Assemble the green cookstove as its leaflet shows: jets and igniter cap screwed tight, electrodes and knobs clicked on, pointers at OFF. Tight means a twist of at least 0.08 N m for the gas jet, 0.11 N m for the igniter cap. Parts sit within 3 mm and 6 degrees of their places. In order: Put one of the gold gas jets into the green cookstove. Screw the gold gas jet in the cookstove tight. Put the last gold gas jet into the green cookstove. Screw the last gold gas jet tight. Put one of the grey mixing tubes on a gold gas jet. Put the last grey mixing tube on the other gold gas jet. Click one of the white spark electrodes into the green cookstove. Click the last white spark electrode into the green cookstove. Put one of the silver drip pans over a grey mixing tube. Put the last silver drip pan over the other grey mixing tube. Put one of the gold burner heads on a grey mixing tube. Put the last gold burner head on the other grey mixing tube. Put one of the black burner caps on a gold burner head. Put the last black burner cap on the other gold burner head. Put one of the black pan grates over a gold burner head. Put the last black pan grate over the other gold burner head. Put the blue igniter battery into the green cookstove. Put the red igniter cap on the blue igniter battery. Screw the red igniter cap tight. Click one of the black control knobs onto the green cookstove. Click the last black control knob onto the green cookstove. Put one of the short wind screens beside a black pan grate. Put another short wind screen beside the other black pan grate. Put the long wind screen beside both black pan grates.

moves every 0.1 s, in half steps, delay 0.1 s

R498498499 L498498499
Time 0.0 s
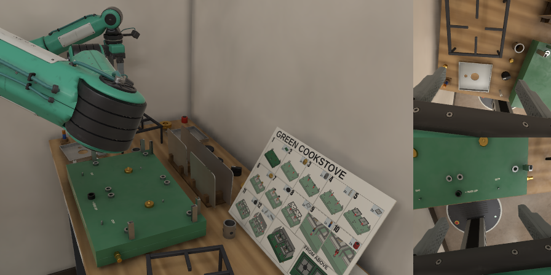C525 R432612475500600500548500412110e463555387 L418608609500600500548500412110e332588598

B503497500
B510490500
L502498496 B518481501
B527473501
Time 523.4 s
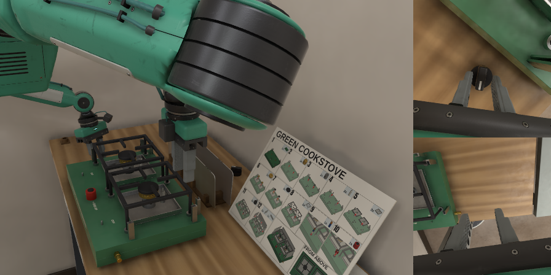C525 R491602422500600500548500412040e506522334 L407673565521597485444500417030e313585547

L498508499
L498506499
L498506499
hold
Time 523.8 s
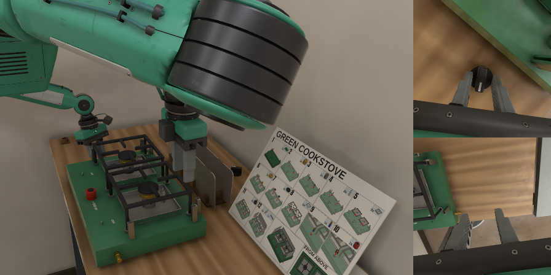C525 R491602422500600500548500412040e506522334 L407675565521597485443500418030e313586547

L500502500
L500500500
hold
hold
L498498499500500500470
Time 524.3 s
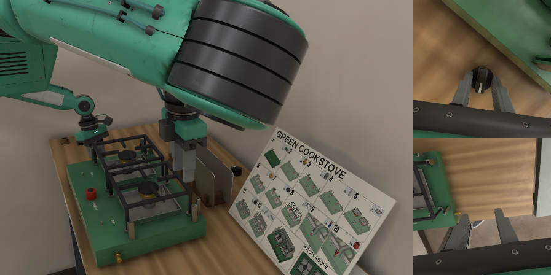C525 R491602422500600500548500412040e506522334 L407675565521597485443500418030e314586547

hold
hold
hold
hold
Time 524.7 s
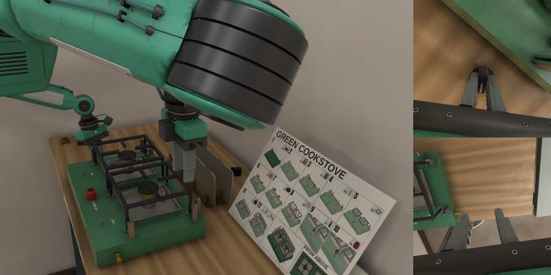C525 R491602422500600500548500412040e506522334 L407675565521597485443500418013e314586547

hold
L496480500
L493460501
L490444502
L490432502e477472514
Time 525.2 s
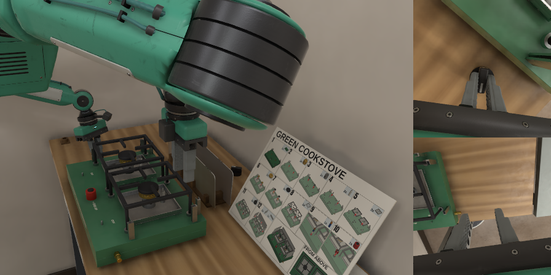C525 R491602422500600500548500412040e506522334 L406670566521597486443500418013e312584548

L489420500e473468512
L487414495e471462516
L487414486e470462513
L487420479500502500500
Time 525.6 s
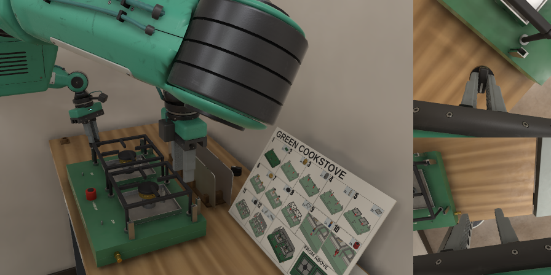C525 R491602422500600500548500412040e506522334 L404652565521597486444500417013e306577551

L490444476500512500500
L493466475498520499500
L496484479498526499500
L497492481500532500500
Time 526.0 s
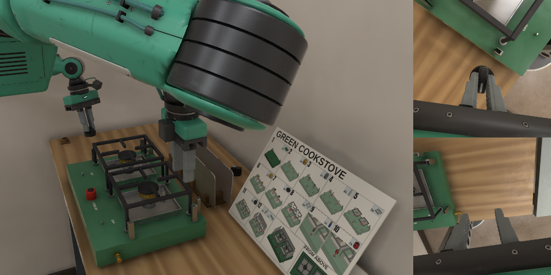C525 R491602422500600500548500412040e506522334 L403641560520597483435500424013e302570555

L499496482500534500500
L500496480500532500500
L500498480500532500500e513494521
L499498478500532500500e516496520
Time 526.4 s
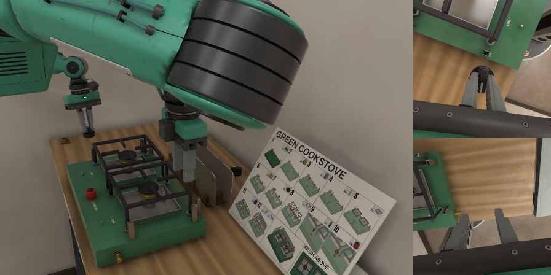C525 R491602422500600500548500412040e506522334 L403640556515597479418500442013e304566561

L497500477500534500500e517496522
L499500478500534500500
L499498478498534499500
L499498478498532499500
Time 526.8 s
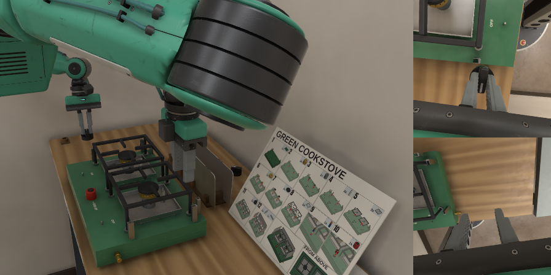C525 R491602422500600500548500412040e506522334 L403641552509597476406500465013e307565566

L498500480500532500500
L499500478500532500500
L498498480500532500500
L497498481500532500500
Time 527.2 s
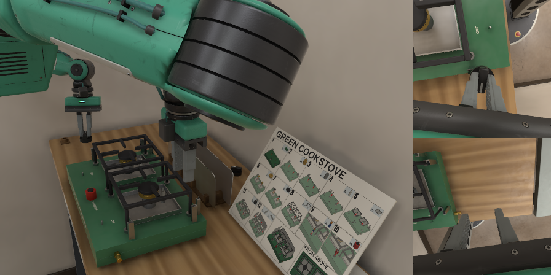C525 R491602422500600500548500412040e506522334 L403641547503597474401500490013e311565570

L498498480500532500500
L498498480500532500500e517512505
L498498480500532500500e516514503
L498498480500532500500
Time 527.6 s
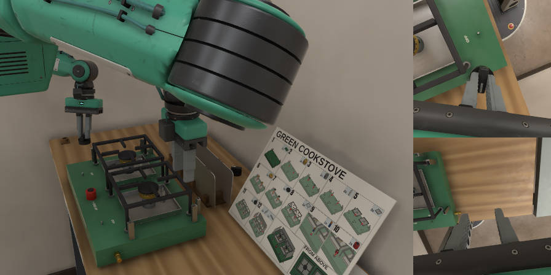C525 R491602422500600500548500412040e506522334 L402641543496597475401500515013e315566573

L498498480500532500500
L498498480500532500500
L498500480500532500500
L497500481498532499500
